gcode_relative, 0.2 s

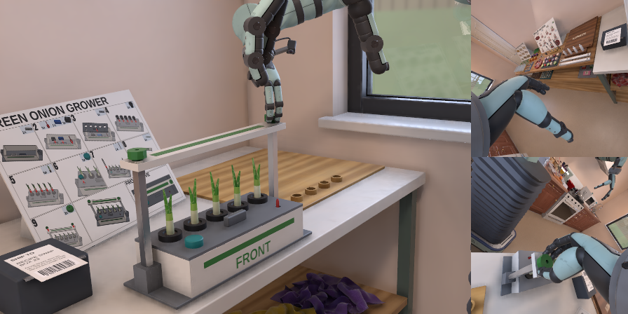R 323 -494 234, 0 0 -100, 11 99 0, 20, tips 13 23 104, 21 57 105, 5 56 105. L 458 114 383, 0 0 -100, -100 0 0, 81, tips 13 10 103, 18 -89 104, 3 -90 105. Base. Camera 613 518 421, -20 -95 -25, -97 22 -5

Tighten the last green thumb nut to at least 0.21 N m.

T1 G91 G1 X0.0 Y0.0 Z0.0 A0.1 B-0.2 C-13.4 S6.0
